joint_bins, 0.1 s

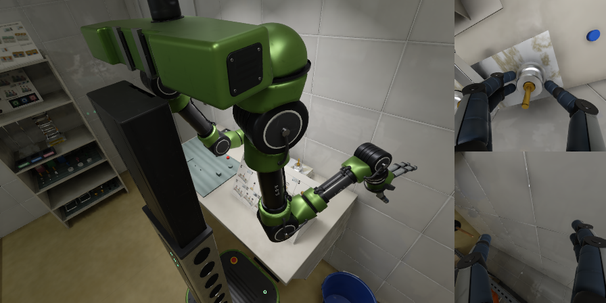R joints 24 -1 120 -6 -99 -5, 539 -436 294, 78 -37 -50, 51 -9 86, 126, tips 0 -75 146, 12 74 147, -12 74 147. L joints -7 18 72 -32 -79 -108, 600 199 105, -4 -9 -100, 48 87 -10, 46, tips 0 32 145, 12 -31 147, -12 -31 147. Torso joints 770. Base. Camera -224 -472 939, 48 63 -61, 73 -67 -12

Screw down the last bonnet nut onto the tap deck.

128 128 128 128 128 128 255 128 128 128 128 128 128 128 128 128 129 134 119 131 110 161 95 128 128 128 128 128 128 128 128 128 128 128 128 128
